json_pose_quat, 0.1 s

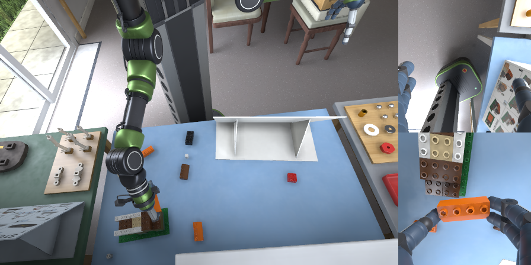R 367 -459 130, -2 -1 -100, -96 28 2, 58, tips 0 -39 145, 12 37 146, -12 37 146. L 328 442 329, 0 0 -100, 82 -58 0, 126, tips 0 75 145, 12 -74 147, -12 -74 147. Base. Camera 634 -374 863, -46 24 -86, 60 79 -10
{"right": {"position": [0.367, -0.459, 0.130], "rotation": [0.012, 0.602, -0.799, -0.004], "gripper": 0.058, "thumb": [0.000, -0.039, 0.145], "index": [0.012, 0.037, 0.146], "middle": [-0.012, 0.037, 0.146]}, "left": {"position": [0.328, 0.442, 0.329], "rotation": [0.001, 0.888, 0.460, 0.000], "gripper": 0.126, "thumb": [0.000, 0.075, 0.145], "index": [0.012, -0.074, 0.147], "middle": [-0.012, -0.074, 0.147]}, "base": [0.000, 0.000, 0.000]}

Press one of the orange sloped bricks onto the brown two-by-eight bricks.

{"right": {"position": [0.392, -0.480, 0.117], "rotation": [0.011, 0.530, -0.848, -0.001], "gripper": 0.043, "thumb": [0.000, -0.026, 0.143], "index": [0.012, 0.027, 0.145], "middle": [-0.012, 0.026, 0.145]}}
